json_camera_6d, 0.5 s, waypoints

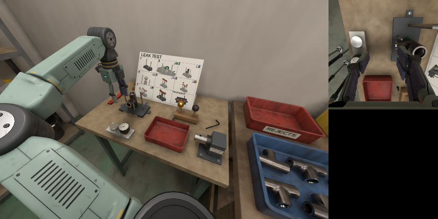R -220 -68 571, -1 75 66, 38 -61 69, 58. Base. Head 11 41. Camera 484, 0 -75 -66
{"arm": {"position": [-0.220, -0.068, 0.571], "rotation": [-0.925, -0.257, 0.282, 0.381, -0.613, 0.692], "gripper": 0.058}, "base": [0.000, 0.000, 0.000], "head": [0.200, 0.721]}

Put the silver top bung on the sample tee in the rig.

{"arm": {"position": [-0.254, -0.005, 0.528], "rotation": [-0.925, -0.252, 0.285, 0.380, -0.610, 0.695], "gripper": 0.058}, "base": [0.000, 0.000, 0.000], "head": [0.199, 0.721]}
